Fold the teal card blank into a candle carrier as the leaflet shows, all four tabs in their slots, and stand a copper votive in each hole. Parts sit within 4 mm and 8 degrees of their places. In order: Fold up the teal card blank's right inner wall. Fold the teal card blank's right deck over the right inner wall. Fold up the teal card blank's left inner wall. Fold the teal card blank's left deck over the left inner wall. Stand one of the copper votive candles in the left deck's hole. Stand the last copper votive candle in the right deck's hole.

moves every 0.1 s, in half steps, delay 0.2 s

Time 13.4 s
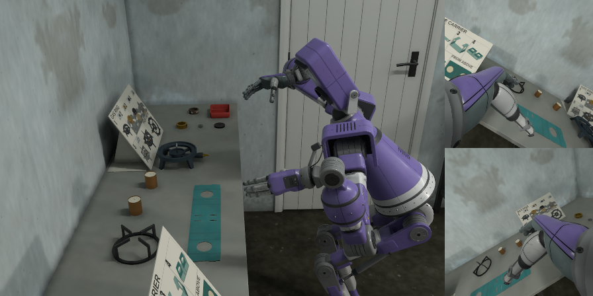C527 R531647649448549430418495558096t515488623i521606624m504606625r487607622e576656736 L526675540450548572583506555096t515512623i521394624m504394625r487393622e601723525

hold
Lt507496501i500497499m500499500
Lt537474501i501491496m500491499r500496499
Lt558443487i503475486m500478495r499487495
Lt551418467i505470479m500461483r497472485
Lt511411453i505470475m500464479r496469480
Lt486438463i503484485
Lt479468482i501495495m501491491r498491492
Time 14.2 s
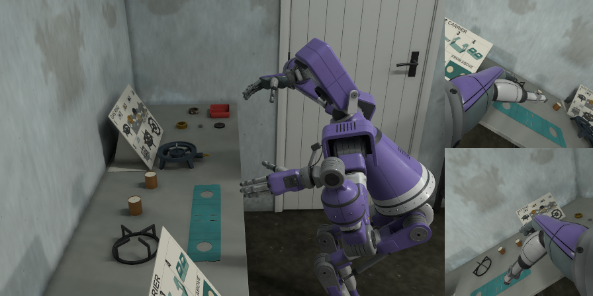C527 R531647649448549430418495558096t515488623i521606624m504606625r487607622e576656736 L526675540450548572583506555065t580446604i525369610m504362616r486372612e601723525

Lt488491496i499501501m500499499
Lt495506506i493525519m499520514r500509508
Lt492521512i491558527m499574519r502555520
Lt482535511i493578519m501601486r506593496
Lt470543500i497561506m503581456r506585461
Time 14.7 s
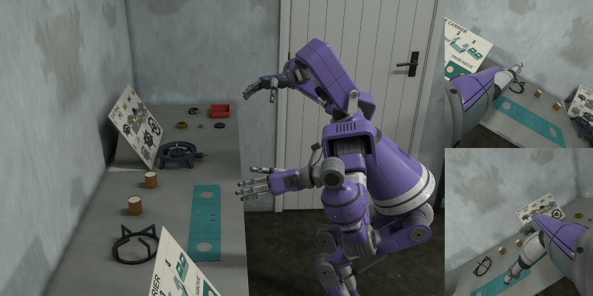C527 R531647649448549430418495558096t515488623i521606624m504606625r487607622e576656736 L526675540449548572583506555021t558403581i522374614m503360613r483363606e601723525

Lt472535494m502537457r503547448
Lt481523495i500511498r501512467
Lt490511496i500503499m501502493
Lt497502497i500503499m500500495r500500496
Rm500498500 Lt498502498i500505498
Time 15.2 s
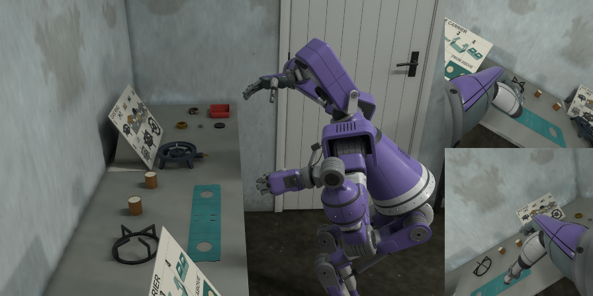C527 R531647649448549430418495558096t515488623i521606624m504606625r487607622e576656736 L526675540449548572583506555000t524453584i517446626m506456579r490460569e601723525

Ri498500500m500481499r500489501 Lt499502499
Ri496500500m500456485r500458494 Li501504499
Ri495500500m502444462r502436467 Li501504499
Rm502458456r503449447
Ri498500500m502482468r502477457 Li499500500
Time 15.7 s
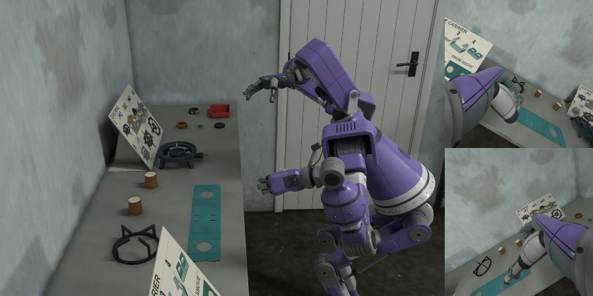C527 R531647649448549430418495558086t515488623i518605624m504573618r487578620e576656736 L526675540449548572583506555000t521456581i517452625m506456574r490460566e601723525

Rr501496478 Li499498501
Rm500499494r500499493
Rm500500496r500500495
R500494500 L500494500
R502480499e493494494 L502480500e505480497
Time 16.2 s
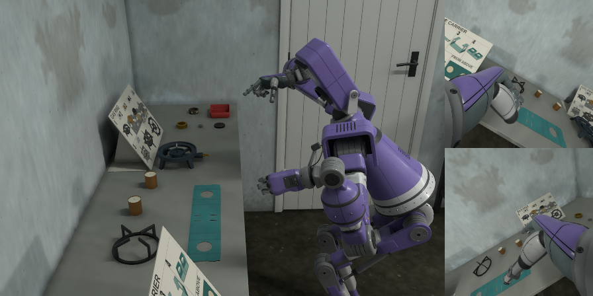C527 R531647649448549430418495558072t515488623i516605624m506544577r490539569e576656736 L526675540449548572583506555000t521456581i517452625m506456574r490460566e601723525

R502462499e490484489 L502464499e509462496
R502448500500500502500e494472490 L502450499e510450494
R500444500e498464491 L500444500e504444491
R500446500e500460492 L500444502e502446492
R500452500e501462494 L500452500500500500500e503452497
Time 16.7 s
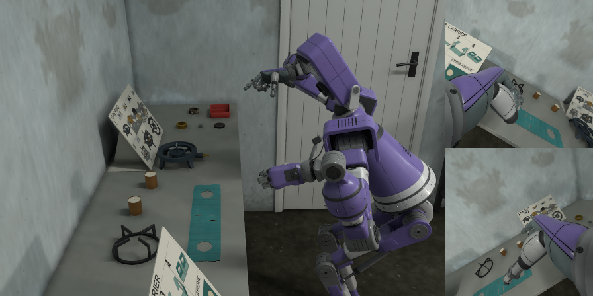C527 R531638648447548430418494557072t515488623i516605624m506544575r490540566e574650734 L526667540449548572583506555000t521456581i517452624m506456574r490460566e602713523

R498456501e501464496 L498456500e504456499
R498466501e500470498 L498466500e508462502
R498482501500500498500 L498480501e505476503
R498498500
hold
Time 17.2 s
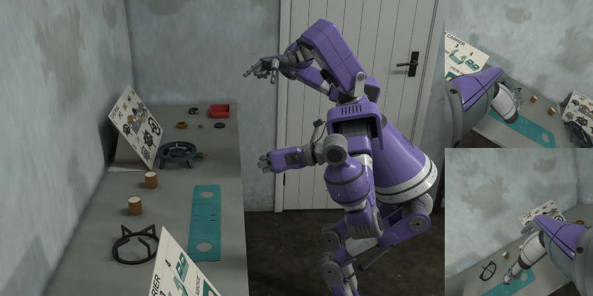C527 R531627649447548430418494557072t515488623i516605624m506544575r490540566e575642733 L526656540449548572583506555000t521456581i517452624m506456574r490460566e603703523

hold
hold
hold
L500500500 B501502502
B504507506
B507513512
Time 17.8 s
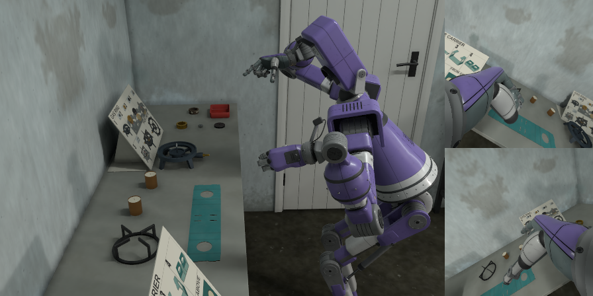C527 R531627648448549430418495557072t515488623i516605624m506544575r490540566e574642733 L526656540449548572583506555000t521456581i517452624m506456574r490460566e603703523

B511520518
B514526523
B516531527
B518534531
B518535532
